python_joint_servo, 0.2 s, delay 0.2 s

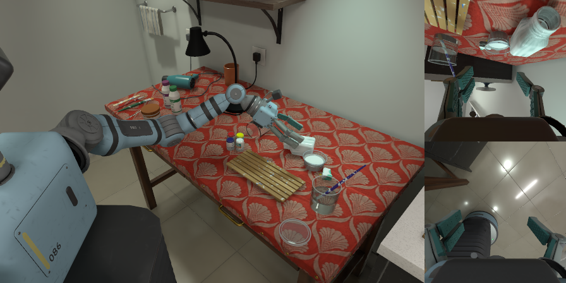R joints 70 0 45 0 -115 0, 552 -212 67, 0 0 -100, 0 -100 0, 120. L joints 40 47 70 68 -63 153, 593 449 124, 83 -23 -51, 23 97 -7, 85. Torso joints 189. Camera 417 -304 651, -10 80 -59, 99 7 -7
right.servo_j([1.215, 0.000, 0.793, 0.001, -2.009, 0.000])
right.gripper.move(0.120)
left.servo_j([0.694, 0.813, 1.230, 1.186, -1.108, 2.677])
left.gripper.move(0.085)
torso.move(0.189)

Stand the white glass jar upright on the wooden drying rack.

right.servo_j([1.216, 0.000, 0.790, 0.000, -2.006, 0.000])
left.servo_j([0.690, 0.877, 1.038, 1.241, -1.026, 2.489])
